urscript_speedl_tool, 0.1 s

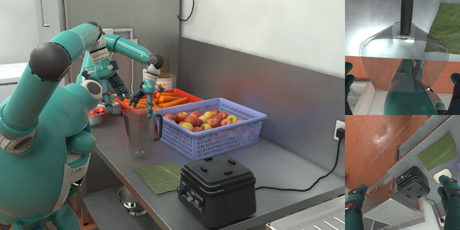R -177 379 1201, 33 94 -7, 19 1 98, 126, tips 0 -75 146, 12 74 147, -12 74 147. L -140 557 1630, -31 94 -16, 48 1 -88, 126, tips 0 92 135, 12 -90 135, -12 -90 135. Camera 782, 0 33 94, 100 -1 0

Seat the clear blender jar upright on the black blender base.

speedl(in_tool([0.000, 0.000, 0.000, 0.00, 0.00, 0.00]), a=5) # right
rq_move(0) # right
set_thumb([0.000, 0.000, 0.000]) # right
set_index([0.000, 0.000, 0.000]) # right
set_middle([0.000, 0.000, 0.000]) # right
speedl(in_tool([0.006, -0.002, 0.012, 0.00, 0.00, 0.00]), a=5) # left
rq_move(0) # left
set_thumb([0.000, 0.000, 0.000]) # left
set_index([0.000, 0.000, 0.000]) # left
set_middle([0.000, 0.000, 0.000]) # left
